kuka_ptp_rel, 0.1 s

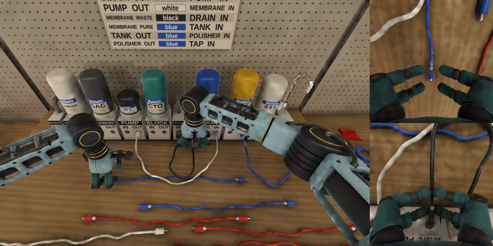R joints 73 12 -81 68 71 -89 -36, 535 -30 44, 2 0 -100, -3 100 0, 1, tips 19 -8 109, 19 10 109, -19 13 108, -19 -13 108. L joints 55 61 -67 116 72 -89 51, 417 240 40, 0 0 -100, -100 1 0, 22, tips 19 19 109, 19 -19 109, -19 -19 109, -19 19 109. Torso joints 707. Base. Head 0 45. Camera 136 1 569, 71 0 -71, 0 -100 0

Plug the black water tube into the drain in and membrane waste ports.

R: PTP_REL {A1 0.00, A2 0.11, A3 0.01, A4 0.10, A5 0.01, A6 -0.01, A7 -0.02}
R: GRIP(0.0)
